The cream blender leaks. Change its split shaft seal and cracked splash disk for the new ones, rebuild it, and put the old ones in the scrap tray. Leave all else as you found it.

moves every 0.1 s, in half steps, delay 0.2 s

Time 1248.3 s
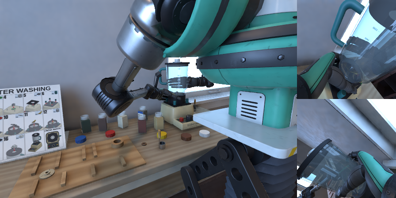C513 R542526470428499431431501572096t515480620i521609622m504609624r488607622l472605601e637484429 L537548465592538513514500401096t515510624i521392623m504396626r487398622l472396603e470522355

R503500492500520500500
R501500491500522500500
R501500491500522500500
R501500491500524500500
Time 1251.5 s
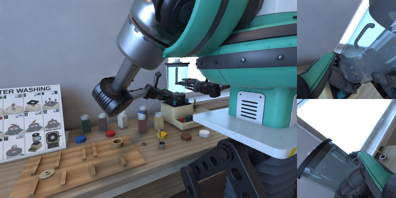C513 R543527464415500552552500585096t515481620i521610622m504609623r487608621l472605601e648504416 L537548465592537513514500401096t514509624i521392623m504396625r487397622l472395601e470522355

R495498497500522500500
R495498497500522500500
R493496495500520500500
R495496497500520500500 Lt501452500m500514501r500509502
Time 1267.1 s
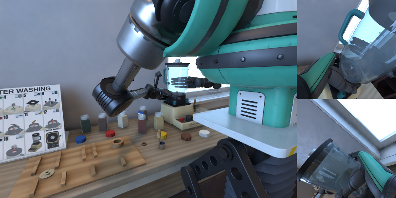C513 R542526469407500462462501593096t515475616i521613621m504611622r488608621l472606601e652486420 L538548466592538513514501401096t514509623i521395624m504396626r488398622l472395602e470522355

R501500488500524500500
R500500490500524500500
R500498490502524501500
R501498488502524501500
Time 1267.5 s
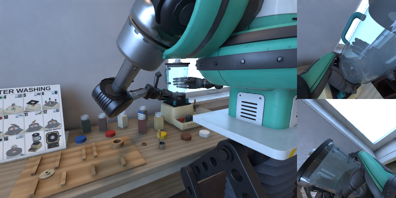C513 R542526468402500478478501598096t515475616i522613621m504611622r488608621l472606601e657489416 L538548466592538513514501401096t514509623i521395624m504396626r488398622l472395602e470522355

R501498488500524500500
R498500489500524500500
R498500489500524500500
R498500489502524501500 Lt503452500i500526504r500507501
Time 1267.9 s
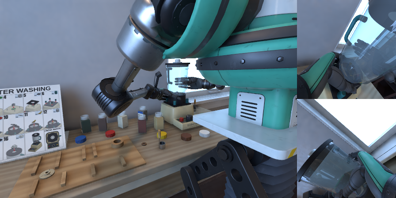C513 R543526467400500495495501600096t514475616i521613621m504611622r488608621l472606601e659492413 L538548465592538513514501401096t514509623i521395624m504397626r488398622l472395602e470522355

R498500489500524500500t500500499i500495501
R495500489500524500500
R495498489500524500500
R496500488500524500500
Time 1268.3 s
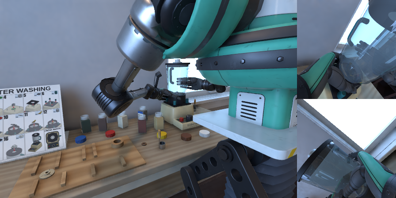C513 R543526467401500511511501599096t515474615i521612621m504611622r488608621l472606601e659494413 L538548465592538513514501401096t514509623i521395624m504397626r488398622l472395602e470522355

R496500488500524500500
R495500489500524500500
R495500489501522498500
R495500489501522498500t501505503i500495501m500497502 Lt503453500i499526504r500508501l499501500
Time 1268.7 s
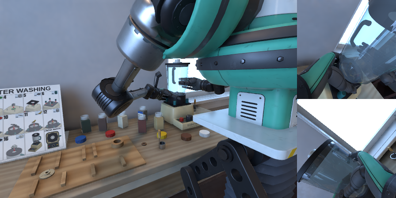C513 R543526466405500530530501595096t514475615i521609623m504611622r488608621l472606601e656497414 L537548465592538513514501401096t515509623i521395624m504397626r488398622l472395602e470522355

R495500489500522500500
R494500491500524500500t501505503m500497502
R494500491500522500500t500504502i500495501m500498501 Ll500501501
R494498491500522500500t500505502i500494502m500497501
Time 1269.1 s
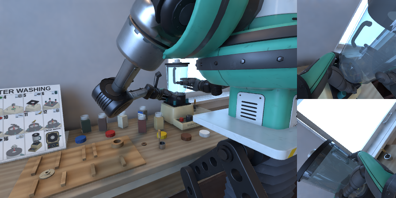C513 R543526466410500543543500590096t515478617i521608623m504609624r488608621l472606601e652501415 L537548466592538513514501401096t515509623i521395624m504397626r488398622l472396603e470522355

R494498491499522502500t500506502i500493502
R493500493499522502500t500507502r500499500l500499500 Ll500499499
R493500493500520500500t500508503i499492502
R495500494500516500500 Ll500497498
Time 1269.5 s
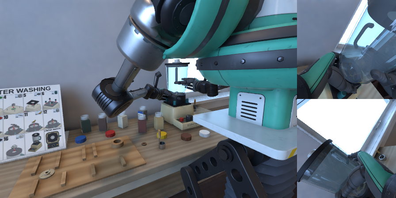C513 R543526465417500556556501583096t514478617i521608623m504608624r488608621l472606601e647505417 L537548465592538513514501401096t515509623i521395624m504397626r488398622l472396603e470522355

R493500495500512500500t501510503i499491502m500496500l500501499 Ll500499499
R500500500500500500500 L500500500500500500500
Rt501511504i499490503m500495501l500501500
Rt500512504i499489503r500498501
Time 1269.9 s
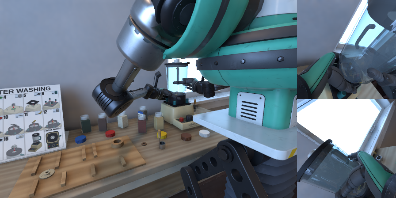C513 R543526464420500560560500580096t515479618i521608623m504608624r488608621l472606600e645507417 L537548465592537512512501401096t515508624i521395624m504396626r488398622l472395601e470523356

hold
Rt499514504i500487503m500494501
Rt499515504r500496501l500499501
R498498499
R498498499500504500500t499516504i500485504m500493501
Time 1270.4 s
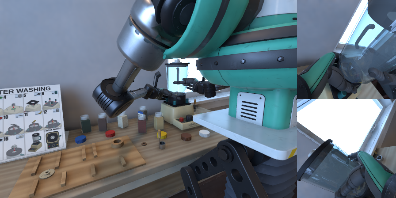C513 R543526464419500559559500581096t515479619i521608623m504608624r488607621l472607601e645507417 L537548465592538512512501401096t515509624i521395624m504397626r488398622l472395601e470523356

Rt499517504i500484504m500492501l500498501
R497498501500506500500t499518504r500494502
R498498499500506500500t498519504i499483504r500496501
R498498499500508500500t498520504i499482504m501491501r500494502l500501499
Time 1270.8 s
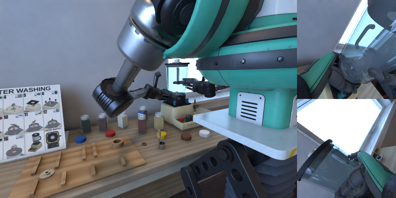C513 R543526464420500560560500580096t515480619i521608623m504608624r487607621l472604602e645507417 L537548465592538512512501401096t515509624i521395624m504397626r488398622l472395601e470523356

hold
R496498499500506500500t498522505i500481504l500502499
R496498499500506500500 Lt502454500i500526504m500514501r500509501
Rt498524505i500480504m500490501
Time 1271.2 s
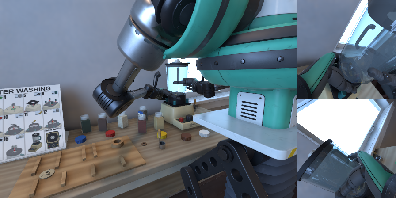C513 R543526464421500561561500579096t515480619i521608623m504608624r487607622l472605601e644508417 L537548465592537511512500401096t515509624i521395624m504397626r488398622l472395601e470523356

R498500499500506500500t499525505i499479504l500499501
R498500499500508500500t499526505i499479504l500498501
R498498499500500500500t498527505i499478504m500489501r501494501 L498498499500500500500
hold
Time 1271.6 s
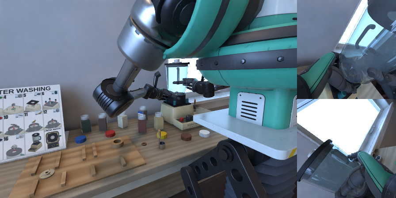C513 R543526464422500562562500578096t515479619i521607624m504607624r487607622l472606601e643508417 L537548465592537511512500401096t514509623i521395624m504397626r488398622l472395601e470523356

hold
Ri500478504r500493502l500501499
hold
Lt502457501i500525504
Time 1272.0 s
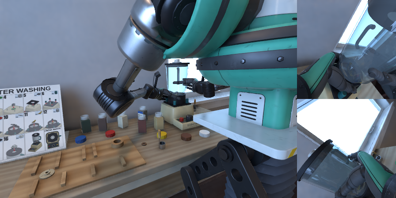C513 R543526464421500562562500579096t515480619i521607624m504607624r488606622l472604602e644508417 L537548465592537511511500401096t515508624i521395624m504396626r487398622l472395601e470523356

Lt501479503i500512503m500507501r500504501
Lt500501500i500500501m500499500r500499500
Rt498526505i500477504 Li500499500l500499499
Lt500501500i500500499m500498499r500499500l500498499
L501500498t501500500i500502499m500498499r500498500l500497498
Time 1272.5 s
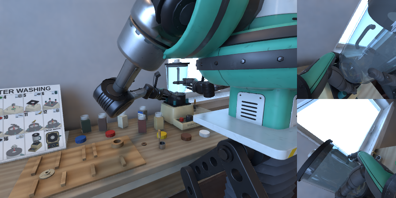C513 R543526464421500562562500579096t515479619i521607624m504607624r488606622l472605601e644508417 L537548465592537511512500401096t514512623i521390622m503395626r487397622l472395601e470523356

Lt501501500i500499499m500496499r500496499l500496498
Rt497525505i499478504 Lt501508496i500491492m500491495r500490495l500491493
Lt501515492i500484489m500487492r500487493l499488490
Lt499512492i500489492m500491494r500490494l499492493
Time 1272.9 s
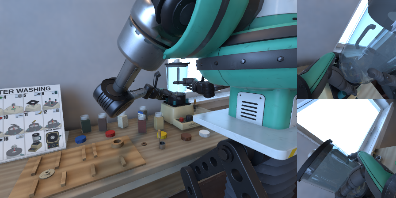C513 R543526464421500562562500579096t515479619i521607624m504607624r488606622l472605601e644508417 L537548465592537511512500401096t515515622i521388620m503390623r487392620l472388597e470523356

Lt500505496i500496498r500494496l500496496
Rt497524505i500477504r501493502 Li500502502r500497498l501501501
Li500504504l501503503
hold
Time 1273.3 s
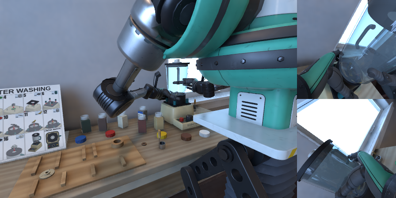C513 R543526464421500562562500579096t514479619i521607624m504607624r488606622l472605601e644508417 L537548465592537511512500401096t515526615i521378614m503381618r487381614l471381591e470523356

Li500502501
R498500499500504500500 L498496499
R497500498500508500500 L496492499
R495500497500512500500 L485486497
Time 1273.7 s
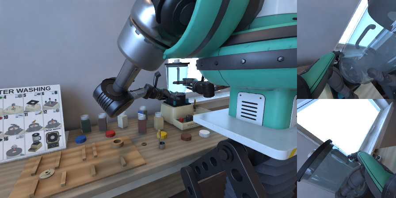C513 R543526464422500562562501578096t514479619i521607624m504607624r488606622l472605601e643508417 L537548465592537511512500401096t515526615i521382616m503381618r487380614l472384593e470523356

R495500497501516498500 L472484498
R493500495501518498500 L460484494500498500500
R493500495500520500500 L455484488501496503500
R493500495500520500500 L451486483499494504500
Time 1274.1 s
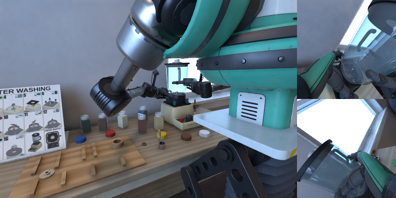C513 R543526464428500570570500572096t515479619i521607624m504607624r488606622l472605601e639511417 L533545465592538512512500401096t515526615i521381616m503381618r487380614l472384593e468521354

R493500495500522500500e458510512 L449484482499494504500
R493500495500522500500e455504515 L449484482499494504500
R492500497500522500500t498523505i499477504e454502514 L448484484499492504500
R492500497500520500500e457504509 L453484484499492504500
